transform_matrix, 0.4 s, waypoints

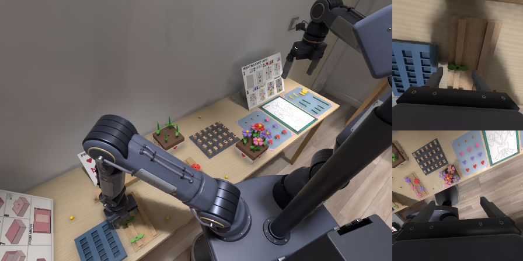R 402 -251 522, 0 0 -100, 0 -100 0, 110. L 225 509 50, 0 0 -100, 34 -94 0, 70. Base. Camera -150 361 924, 65 -24 -73, -30 -95 4
right matrix: 1.000 0.000 -0.002 0.402 0.000 -1.000 -0.001 -0.251 -0.002 0.001 -1.000 0.522; gripper: 0.110
left matrix: 0.939 0.343 -0.001 0.225 0.343 -0.939 0.004 0.509 0.000 -0.004 -1.000 0.050; gripper: 0.070
base: 0.000 0.000 0.000

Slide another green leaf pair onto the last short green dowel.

right matrix: 1.000 0.000 -0.001 0.401 0.000 -1.000 -0.001 -0.251 -0.001 0.001 -1.000 0.522
left matrix: 0.939 0.343 0.000 0.224 0.343 -0.939 0.006 0.509 0.002 -0.005 -1.000 0.020
